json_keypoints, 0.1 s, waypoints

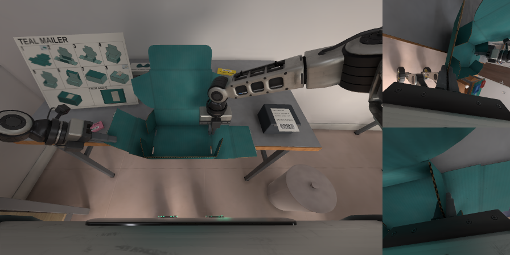R 421 -84 32, -7 1 -100, 2 -100 -1, 2. L 337 265 112, 24 -64 -73, 1 -75 66, 2. Base. Head 0 56. Camera 110 0 521, 56 0 -83, 0 -100 0
{"right": {"points": [428.9, -84.8, 151.8, 420.7, -73.0, 32.1, 421.1, -95.2, 32.0]}, "left": {"points": [308.4, 341.6, 199.1, 337.5, 256.5, 118.9, 337.4, 273.1, 104.3]}, "base": [0.0, 0.0, 0.000], "head": [-0.002, 0.978]}

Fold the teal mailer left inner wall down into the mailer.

{"right": {"points": [429.0, -84.7, 147.7, 419.6, -74.4, 28.1, 420.0, -94.5, 28.0]}, "left": {"points": [309.3, 328.5, 210.9, 336.9, 248.7, 125.0, 336.8, 265.1, 112.3]}, "base": [-0.4, 0.0, 0.000]}
